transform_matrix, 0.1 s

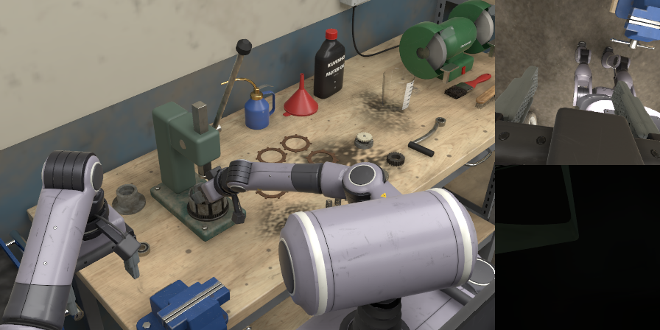R 747 -200 73, 72 0 -70, 0 -100 0, 44. L 376 251 375, 0 0 -100, 0 -100 0, 94. Camera -240 466 1049, 62 -51 -60, -65 -76 -3
right matrix: 0.697 -0.002 0.717 0.747 0.000 -1.000 -0.002 -0.200 0.717 0.001 -0.697 0.073; gripper: 0.044
left matrix: 1.000 0.000 -0.001 0.376 0.000 -1.000 -0.003 0.251 -0.001 0.003 -1.000 0.375; gripper: 0.094

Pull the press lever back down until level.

right matrix: 0.696 -0.002 0.718 0.736 -0.002 -1.000 -0.001 -0.201 0.718 -0.001 -0.696 0.087
